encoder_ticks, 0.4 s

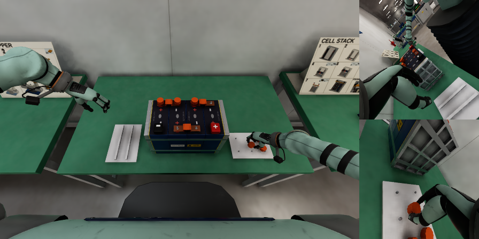R joints 13 70 -48 97 86 -25 -19, 370 -349 48, 0 0 -100, 76 65 0, 13, tips 13 21 104, 13 57 105, 5 37 59. L joints 55 85 -61 104 145 -71 -51, 404 293 282, 0 0 -100, -1 100 0, 38, tips 13 -14 104, 18 -65 105, 3 -65 105. Torso joints 328. Base. Head 0 54. Camera 89 0 704, 54 0 -84, 0 -100 0
2195,2846,1497,3151,3023,1763,1833,13,13,21,104,13,57,105,5,37,59,2672,3012,1350,3232,3697,1239,1471,38,13,-14,104,18,-65,105,3,-65,105,328,0,0,2048,2047,2667

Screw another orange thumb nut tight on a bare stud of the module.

2206,2994,1546,3314,3033,1715,1976,0,13,33,101,14,46,102,5,37,54,2672,3012,1350,3232,3697,1239,1471,38,13,-14,104,18,-65,105,3,-64,105,328,0,0,2048,2047,2667
